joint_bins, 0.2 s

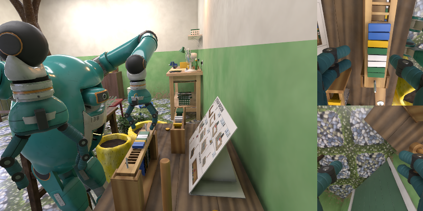R joints 79 122 -64 120 112 -83 -28, 310 -462 294, 0 0 -100, 68 74 0, 84, tips 0 -51 145, 12 50 147, -12 50 147. L joints 126 27 -95 99 -70 69 -86, 374 -78 232, 2 0 -100, -100 -4 -2, 58, tips 0 38 146, 12 -37 147, -12 -37 147. Torso joints 460. Base. Camera 589 -726 504, -21 94 -28, 98 20 -6

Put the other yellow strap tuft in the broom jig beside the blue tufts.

128 128 128 128 128 128 128 170 128 128 128 128 128 128 128 128 128 122 151 124 140 123 128 116 118 128 128 128 128 128 128 128 128 128 128 128 128 128
